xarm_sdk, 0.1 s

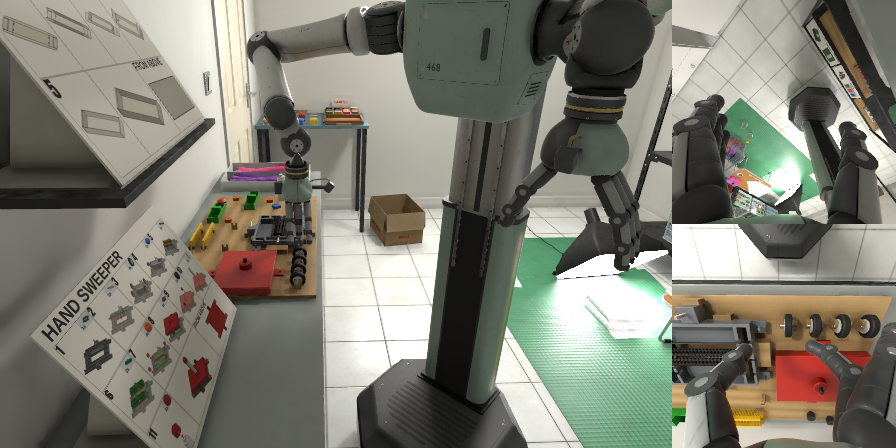R 326 -311 907, 0 -1 -100, 63 78 -1, 62, tips 0 -47 145, 23 103 129, 0 33 147, -23 101 130. L 455 360 1158, 0 0 -100, 0 -100 0, 126, tips 0 76 145, 23 -74 147, 0 -74 147, -23 -74 147. Base. Camera 1032 502 1400, -66 -63 -41, -69 72 0
right.set_servo_cartesian([326.2, -311.4, 906.9, -179.7, 0.2, 140.8])
right.set_gripper_position(416)
right.move_thumb(0.0, -46.7, 145.3)
right.move_index(23.0, 102.8, 129.0)
right.move_middle(0.0, 32.8, 146.9)
right.move_ring(-23.0, 101.4, 130.3)
left.set_servo_cartesian([455.4, 359.8, 1158.1, 180.0, 0.1, 0.0])
left.set_gripper_position(850)
left.move_thumb(0.0, 75.7, 144.9)
left.move_index(23.0, -74.1, 146.5)
left.move_middle(0.0, -74.1, 146.5)
left.move_ring(-23.0, -74.1, 146.5)
base.move(0.0, 0.0, 0.0)

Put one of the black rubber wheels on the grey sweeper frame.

right.set_servo_cartesian([328.8, -303.9, 889.3, -179.9, -0.2, 136.3])
right.set_gripper_position(291)
right.move_thumb(0.0, -37.7, 145.3)
right.move_index(23.0, 102.2, 129.0)
right.move_middle(0.0, 20.7, 146.9)
right.move_ring(-23.0, 102.6, 129.5)
left.set_servo_cartesian([455.1, 359.6, 1158.3, 179.9, 0.1, 0.0])
base.move(0.0, -0.1, 0.0)
